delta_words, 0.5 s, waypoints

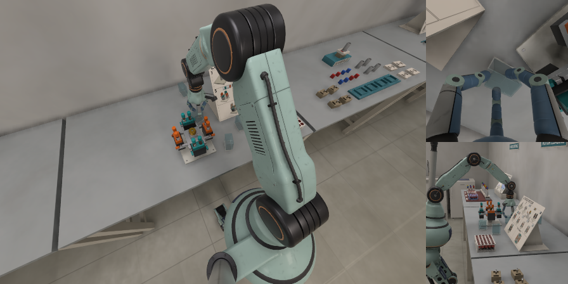R -78 587 529, 0 100 0, -75 0 -66, 32, tips 0 -22 144, 23 12 145, -22 12 145. Base. Camera 665, 0 87 50, 100 0 0

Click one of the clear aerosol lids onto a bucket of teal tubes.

R left 2 up 99 near 1 cw 1 close 15t500524486i465482475m535482475 B500500500
